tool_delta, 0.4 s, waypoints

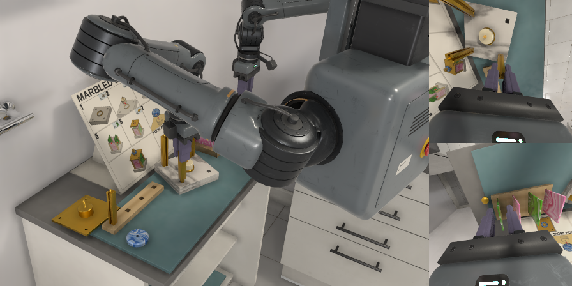R 137 664 1359, 0 100 0, -49 0 -87, 28. L -47 688 1030, 2 99 12, 60 9 -80, 15. Camera 824, 3 53 85, 100 -6 0

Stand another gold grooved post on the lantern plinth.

R500500500 L496503503499499500485
